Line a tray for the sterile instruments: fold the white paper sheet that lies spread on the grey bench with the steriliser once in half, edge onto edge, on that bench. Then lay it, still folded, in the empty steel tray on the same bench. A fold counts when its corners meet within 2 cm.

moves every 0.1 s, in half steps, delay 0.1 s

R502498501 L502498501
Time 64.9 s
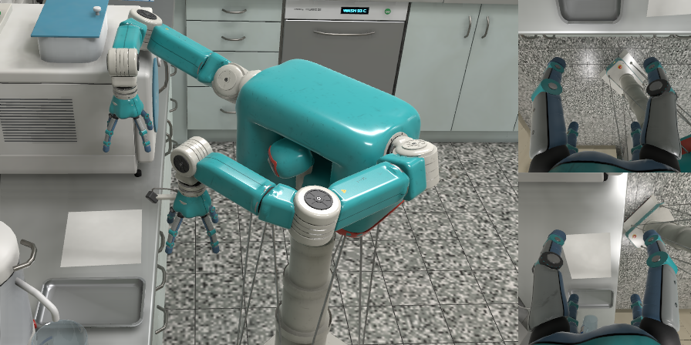C536 R430754640500600500576500434126t500427623i572500623m500572623r428500623e432710712 L478767564500600500425500566126t500573623i573500623m500427623r427500623e541722530

R502494501 L502494501
R501482503e500484500 L502482501e500476500
R501468503e502468501 L500468500e502456501
R502456501e500460500 L502454501e502446501
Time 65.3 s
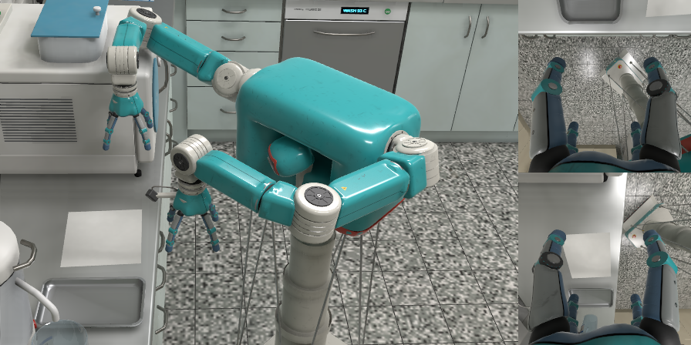C536 R430750640500600500576500434126t500427623i572500623m500572623r428500623e432707712 L478763564500600500425500566126t500573623i573500623m500427623r427500623e541717530

R502446501e499460497 L501448503e502444501
R500446500e498460499 L499446502e501444503
R500454500e500460500 L502454501e502452501
R502462501e500464500 L502460501e502458501
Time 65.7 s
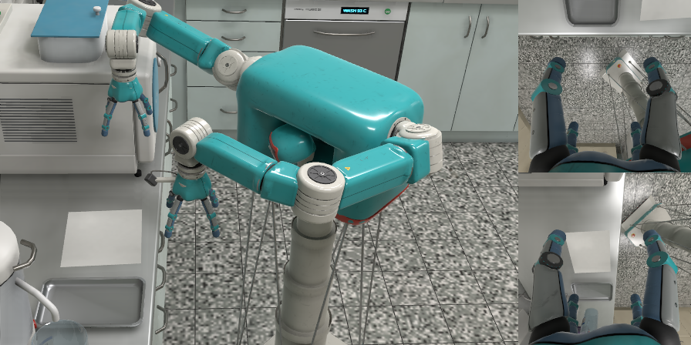C536 R430740640500600500576500434126t500427623i572500623m500572623r428500623e432698711 L478753564500600500425500566126t500573623i573500623m500427623r427500623e542706530

R502464501e500466500 L502464501e500462500
R501462503e500466500 L502462501e500460500
R501462503e499464502 L501462503e500460500
R502458501e500460500 L501458503e500456500
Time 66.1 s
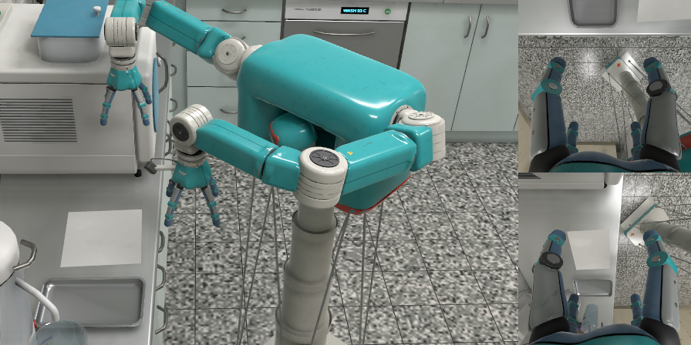C536 R430732640500600500576500434126t500427623i572500623m500572623r428500623e432691712 L478745564500600500425500566126t500573623i573500623m500427623r427500623e542697530

R502456501e500460500 L502456501e500454500
R502458501e500460500 L500458500e500456500
R502462501e500458500 L500460500e500456500
R499468502e501458503 L502468501e500458500
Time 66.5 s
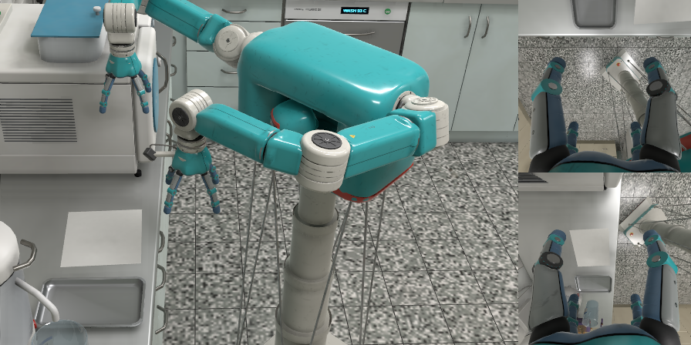C536 R430723640500600500576500434126t500427623i572500623m500572623r428500623e432681711 L478736564500600500425500566126t500573623i573500623m500427623r427500623e542687530

R499480502e501474503 L502480501e501472498
R502492501 Le500490500
hold
hold
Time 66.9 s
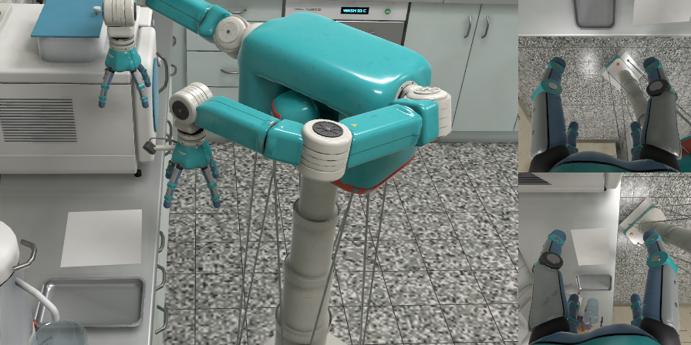C536 R430721640500600500576500434126t500427623i572500623m500572623r428500623e432678712 L478734564500600500425500566126t500573623i573500623m500427623r427500623e542683530

hold
hold
hold
R501500498498500499500
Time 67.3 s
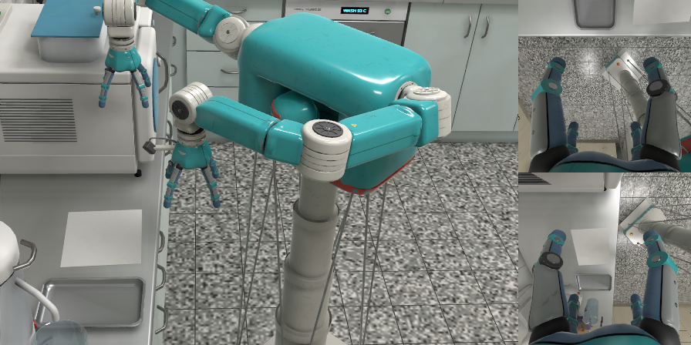C536 R430721640500600500576500434126t500427623i572500623m500572623r428500623e432678712 L478734564500600500425500566126t500573623i573500623m500427623r427500623e542683530

R499506493497498497500
R499514487498496495500e493508495
R499522482497494492500e491510490
R497528475493494491500e490512487
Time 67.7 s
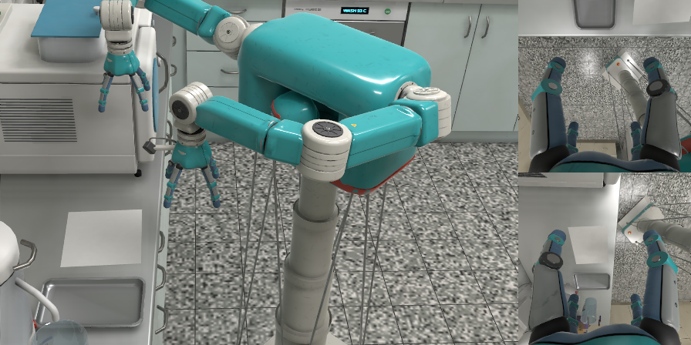C536 R430725637504600498577496437126t500427623i572500623m500572623r428500623e430680710 L478734564500600500425500566126t500573623i573500623m500427623r427500623e542683530

R497534471491492490500e489514485
R497540466492492488500e486518481
R498548464492490488500e485520479
R499554461492488488500e484520476
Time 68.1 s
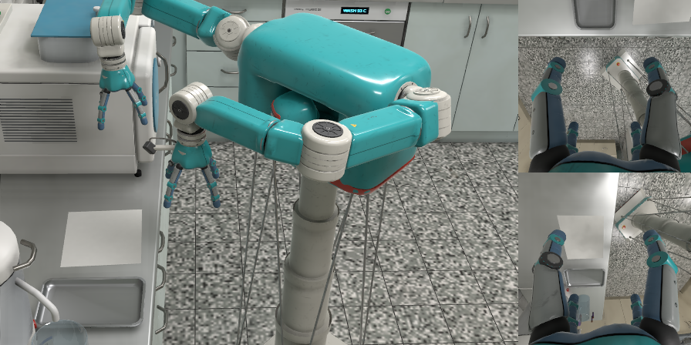C536 R429734630513599493580485442126t500427623i572500623m500572623r428500623e427684706 L478734564500600500425500566126t500573623i573500623m500427623r427500623e542683530

R501560457491488490500e483520469
R501566457491486490500e482522464
R502572458492486492500e483520463
R504576460493484495500e484518456
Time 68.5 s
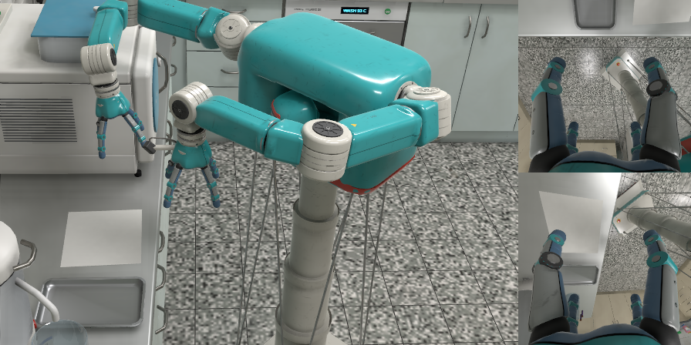C536 R429749621522597489584476452126t500427623i572500623m500572623r428500623e423689698 L478734564500600500425500566126t500573623i573500623m500427623r427500623e542683530

R504578465493484497500e486516460
R503580471494482498500e487510453
R503582477497482501500e488512452
R500580480498480506500e490508452 Le500494500
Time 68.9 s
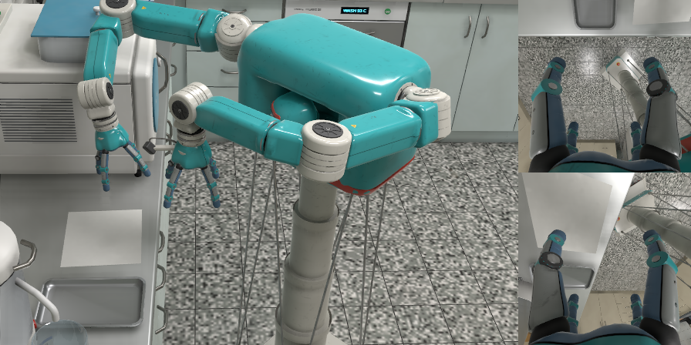C536 R430767614525596489590473464126t500427623i572500623m500572623r428500623e420692688 L478734564500600500425500566126t500573623i573500623m500427623r427500623e542683530

R498580488497478507500e492506451 Le500500500
R493574497498478510500e493500454 Le500502500
R488568504500478511500e495498455 Le500502500
R484562508501478513500e497498455 Le500500500
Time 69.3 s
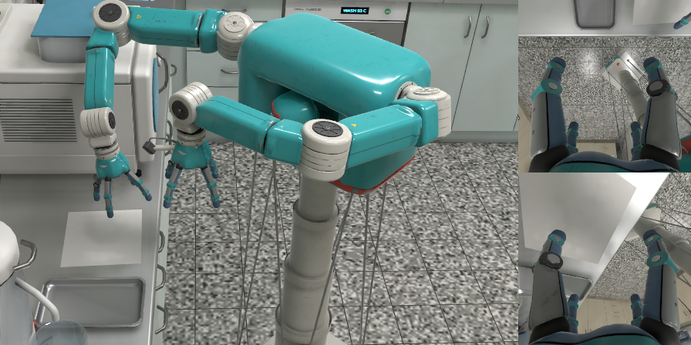C536 R428784613520598493596479480126t500427623i572500623m500572623r428500623e419692677 L478734564500600500425500566126t500573623i573500623m500427623r427500623e542683530

R478556510503478514500e499496456 Le500500500
R475548513503478514500e500494459
R472540516502478516500e501490466
R472532516503480514500e502490470
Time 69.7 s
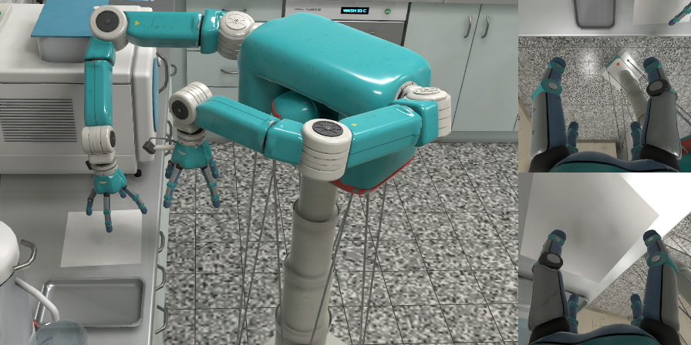C536 R422796615510599497599490497126t500427623i572500623m500572623r428500623e419691668 L478734564500600500425500566126t500573623i573500623m500427623r427500623e542683530

R473524517502482512500e502492475
R474516515502484512500e502492475
R478512512502486510500e502492479
R481508509501490507500e502494486
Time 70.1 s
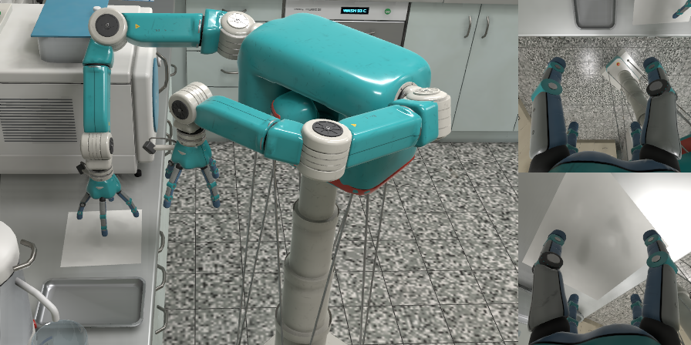C536 R416800618503600499600497510126t500427623i572500623m500572623r428500623e419689663 L478734564500600500425500566126t500573623i573500623m500427623r427500623e542683530

R488504508502494505500e501496492
R494500504500496504500e501496492
R499498502
hold
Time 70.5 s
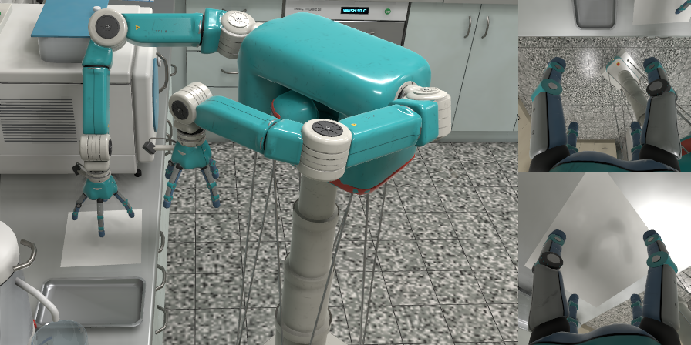C536 R414801619500600500599500513126t500427623i572500623m500572623r428500623e419689662 L478734564500600500425500566126t500573623i573500623m500427623r427500623e542683530

hold
hold
hold
hold
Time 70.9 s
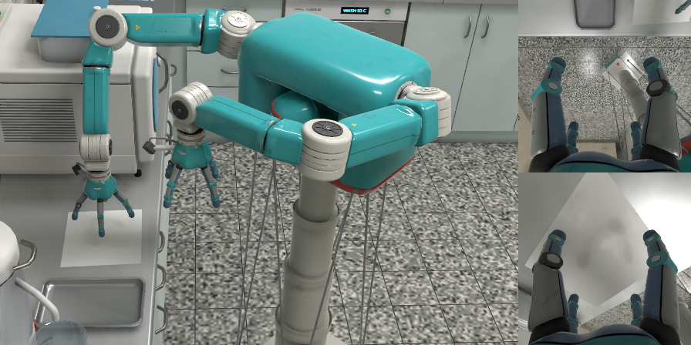C536 R414801619500600500599500513126t500427623i572500623m500572623r428500623e419689662 L478734564500600500425500566126t500573623i573500623m500427623r427500623e542683530

R503494503
hold
hold
hold
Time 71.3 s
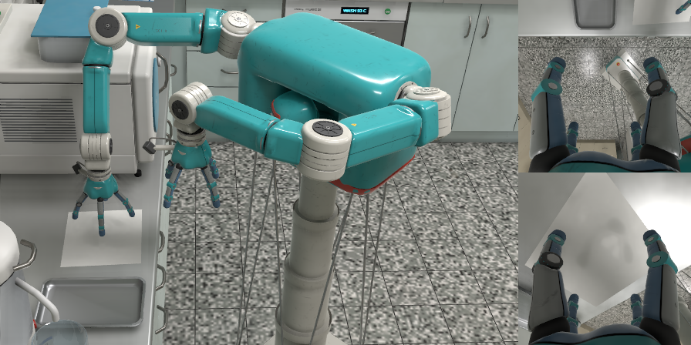C536 R414801620500600500599500513126t500427623i572500623m500572623r428500623e419688662 L478734564500600500425500566126t500573623i573500623m500427623r427500623e542683530

R498516499
R496536500
R496542500
R497540501
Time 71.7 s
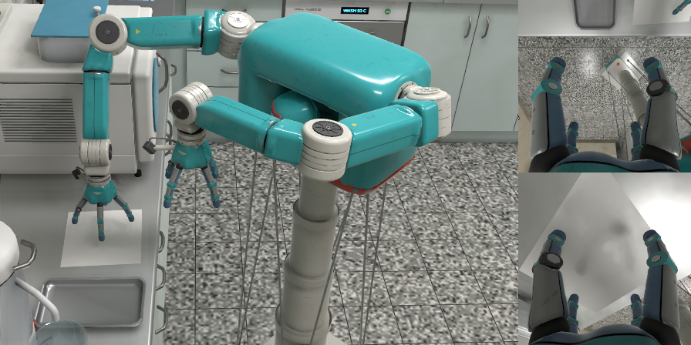C536 R413807620500600500599500513126t500427623i572500623m500572623r428500623e420694660 L478734564500600500425500566126t500573623i573500623m500427623r427500623e542683530

R499532502
R500522500
R500510500
hold
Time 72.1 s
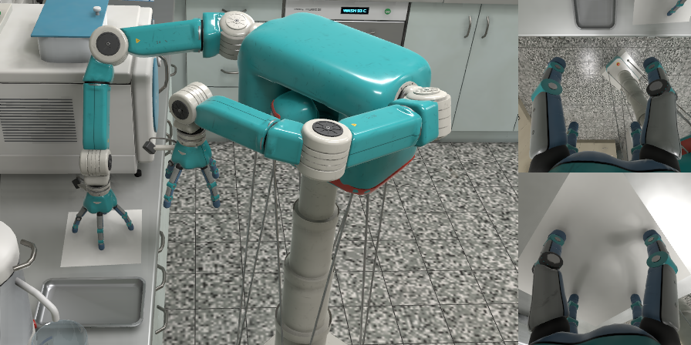C536 R413813619500600500599500513126t500427623i573500623m500572623r428500623e420698658 L478734564500600500425500566126t500573623i573500623m500427623r427500623e542683530

hold
R502500501500494500500
R502502501500484500500
R504502502498474499500
